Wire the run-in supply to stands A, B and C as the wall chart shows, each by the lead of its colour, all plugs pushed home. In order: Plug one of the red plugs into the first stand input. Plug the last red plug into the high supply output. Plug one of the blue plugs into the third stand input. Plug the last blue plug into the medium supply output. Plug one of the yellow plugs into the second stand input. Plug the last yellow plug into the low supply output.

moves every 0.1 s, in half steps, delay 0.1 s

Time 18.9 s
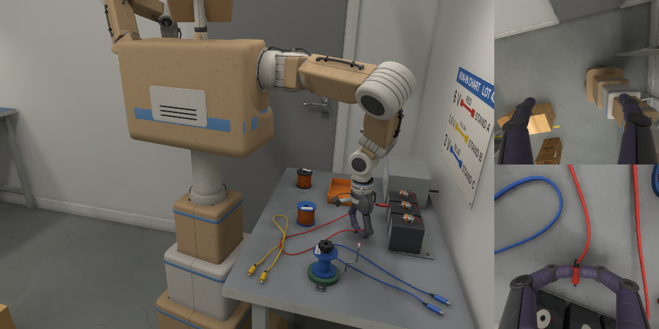C523 R581648469506600503483498599005t500488628i500510628e570537430 L417573636502600501589499455126t500575646i500426647e381483597

R540428596500520502500e571498560
R544436607500522502500i500478486e579514575
R546448613500524500500
R545462617498524500500
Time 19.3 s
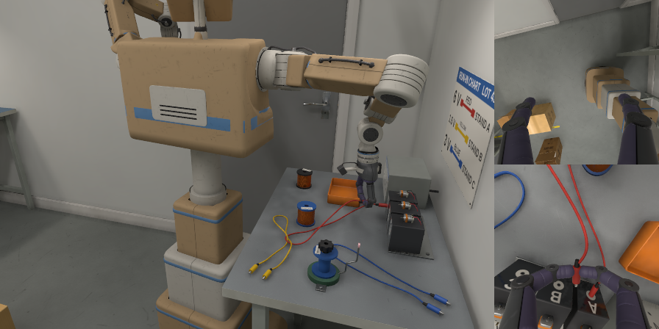C523 R589633488505600503497497600005t500489629i500510629e583536442 L417573636502600500589498455126t500575646i500426647e381483598

R547478619498522502500
R545496619500522502500
R547514619500524500500
R546530613500522498500e530518621
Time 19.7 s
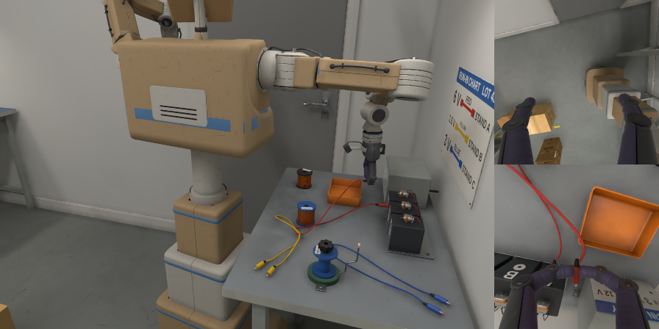C523 R599629513504600501514498599004t500489629i500510630e597539465 L417573636502600501589499455126t500575646i500426647e381483597

R539542598502520498500e518518611
R534548575502516498500
R526546544502510498500
R520540519502506498500
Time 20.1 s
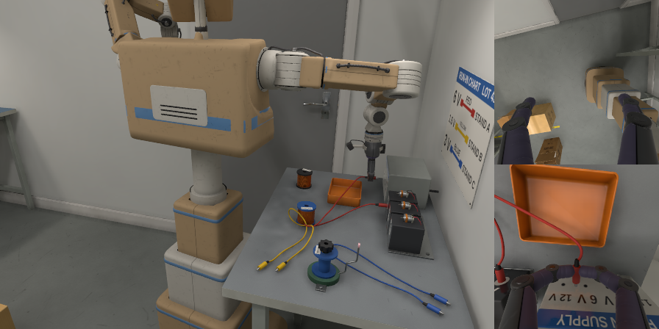C523 R608638535504600501529498596004t500489629i500510630e602543489 L417573636502600500589498455126t500575646i500426647e380483597

R510524503
hold
hold
hold
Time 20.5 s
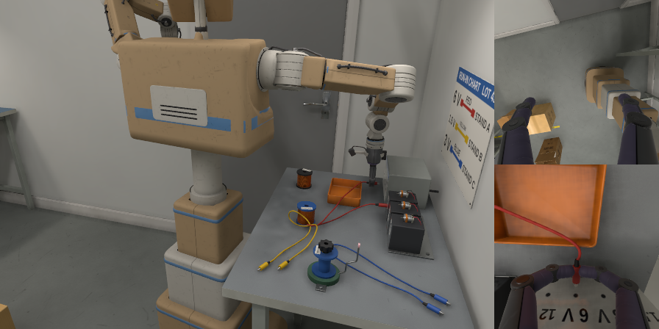C523 R611644537504600501531498595004t500489629i500510630e601546493 L417573636502600501589498455126t500575646i500426647e380483597

hold
R506496497
R513496494500502498500
R513496494
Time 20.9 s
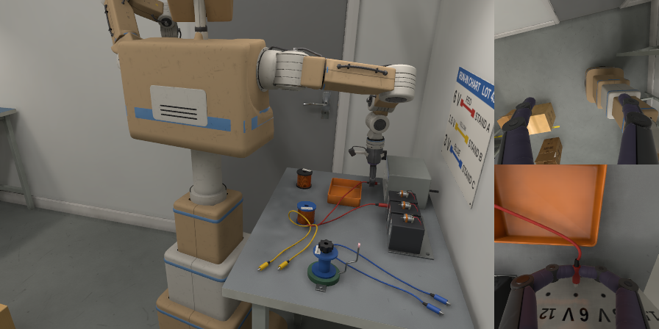C523 R612644537505600501531497595004t500489629i500510630e601546493 L417573636502600500589498455126t500575646i500426647e380483597

R511496495
R513496496
R515496494500500500500
R517496492
